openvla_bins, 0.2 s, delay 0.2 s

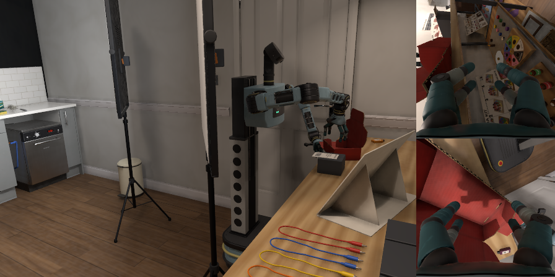R 725 -14 1811, 0 91 42, -54 -35 77, 86, tips 18 -51 131, 19 51 131, -19 51 131, -19 -51 132. L 739 100 2042, -2 54 -84, 5 84 54, 35, tips 18 26 131, 19 -26 131, -19 -26 131, -19 25 131. Base. Camera 1392, -4 -97 -25

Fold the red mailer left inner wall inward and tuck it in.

133 127 138 134 150 139 197 128 128 128 128 128 128 128 128 128 128 128 128 128 128 128 128 128 128 80 128 128 128 128 128 128 128 128 128 128 128 128 128 128 128
